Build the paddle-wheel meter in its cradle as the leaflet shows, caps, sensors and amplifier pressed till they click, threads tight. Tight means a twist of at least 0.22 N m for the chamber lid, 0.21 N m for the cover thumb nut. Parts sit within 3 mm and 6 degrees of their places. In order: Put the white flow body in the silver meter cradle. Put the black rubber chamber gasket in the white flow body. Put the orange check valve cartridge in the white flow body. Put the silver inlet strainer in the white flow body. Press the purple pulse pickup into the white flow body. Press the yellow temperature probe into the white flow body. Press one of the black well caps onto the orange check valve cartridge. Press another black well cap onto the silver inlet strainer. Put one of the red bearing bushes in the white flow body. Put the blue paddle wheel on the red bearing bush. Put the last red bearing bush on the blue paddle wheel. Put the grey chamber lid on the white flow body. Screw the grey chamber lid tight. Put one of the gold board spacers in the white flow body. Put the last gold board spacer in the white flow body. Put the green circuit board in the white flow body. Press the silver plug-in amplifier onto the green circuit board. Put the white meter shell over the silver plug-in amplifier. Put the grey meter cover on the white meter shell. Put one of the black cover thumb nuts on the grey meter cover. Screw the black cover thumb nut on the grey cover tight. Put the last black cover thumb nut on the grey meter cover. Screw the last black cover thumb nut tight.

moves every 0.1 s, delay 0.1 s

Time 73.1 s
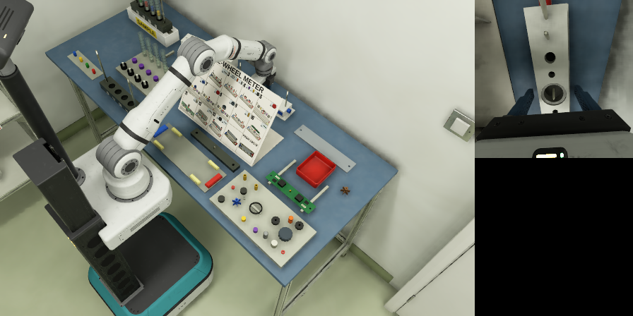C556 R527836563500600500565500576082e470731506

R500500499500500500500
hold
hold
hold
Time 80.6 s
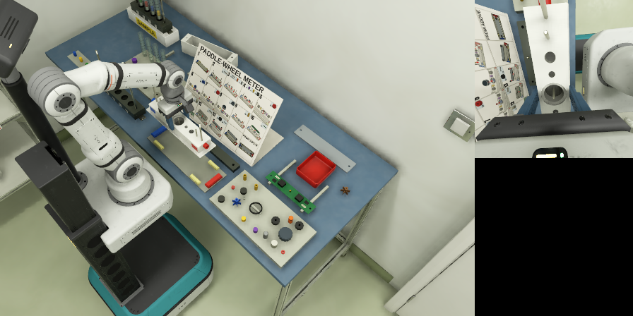C556 R450794487500600500428500431058e391691430

R499519500e499522499
R499519499e499522499
R500517499e499522499
R500518500e499522499
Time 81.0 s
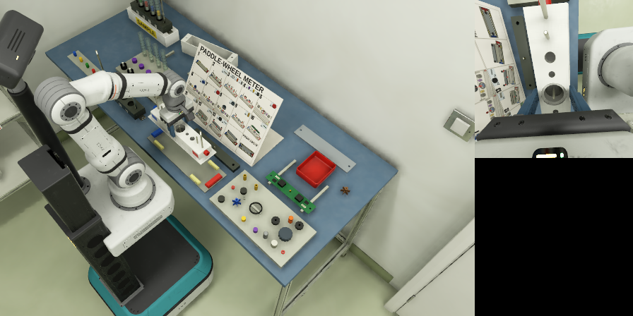C556 R450803487500600500428500431058e392700430

R500519500e499522499
R500520500e500522500
R500519500e499522499
R500518500e499522499
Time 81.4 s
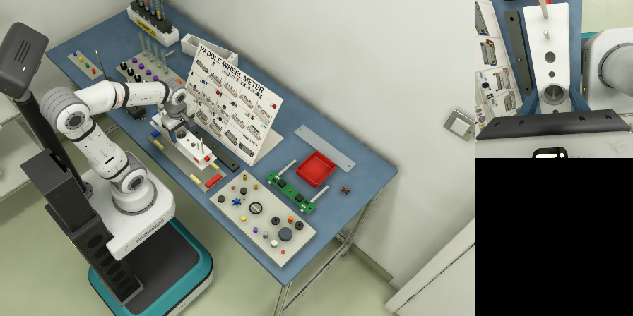C556 R450812487500600500428500431058e392709430

R500518500e499522499
R500518500e499522499
R500519500e499522499
R500517500e498522498
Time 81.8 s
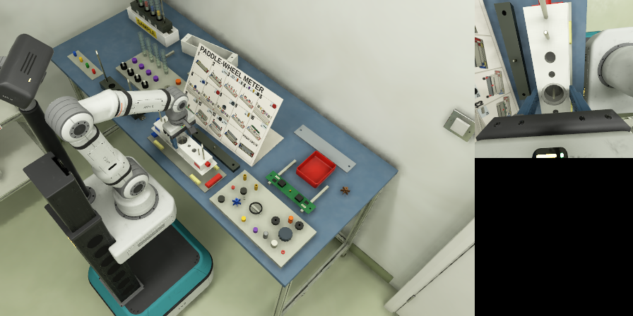C556 R450821487500600500428500431058e392718430

R500514500e497523497
R500508500e497517497
hold
hold
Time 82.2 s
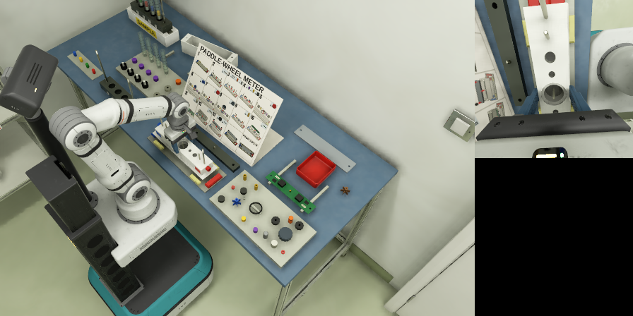C556 R450828487500600500428500431058e391726430

hold
hold
hold
R499499499
R499500499
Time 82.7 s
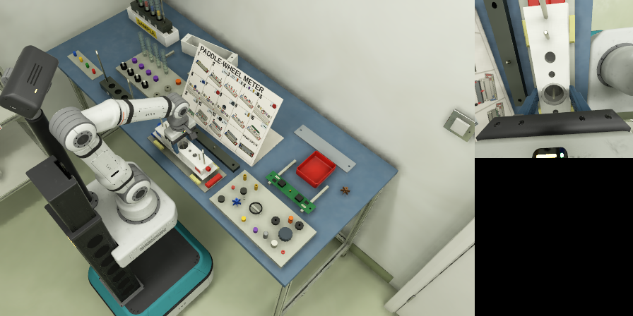C556 R450828487500600500428500431058e391726430

R500500499
hold
hold
R500498500
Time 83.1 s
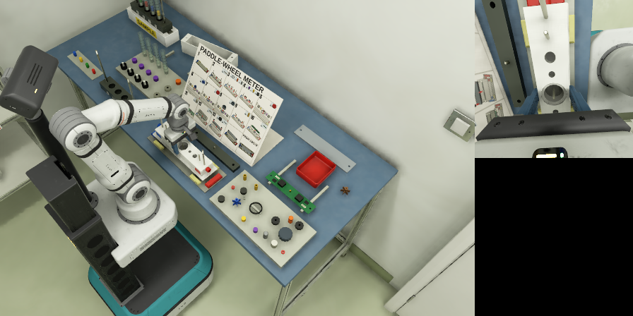C556 R450829487500600500428500431058e391726430

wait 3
R500499499
R501501499
R501503499
R501504499
R501504498
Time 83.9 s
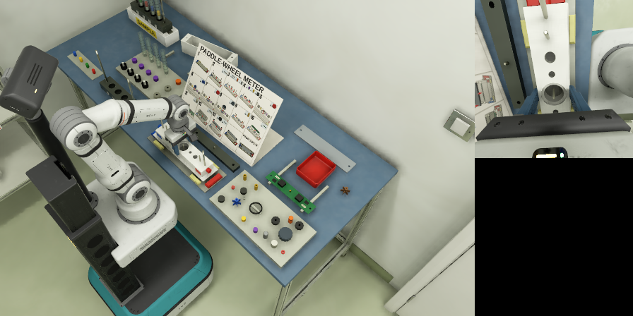C556 R451830487500600500428500431058e392726430

R501503498
R501503499
R500504500
R500504500
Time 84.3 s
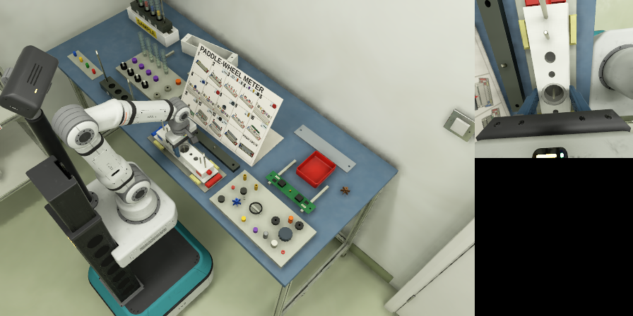C556 R451832486500600500428500431058e393726432

R500503500
R500503500
hold
hold
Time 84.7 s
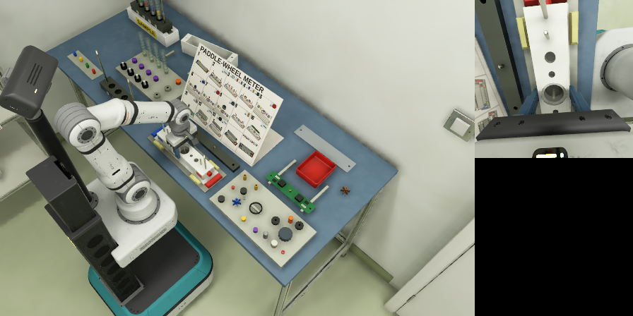C556 R451835486500600500428500431058e394726433

R500498500500500500500
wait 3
R500500500500500500514
R500500500500500500508
hold
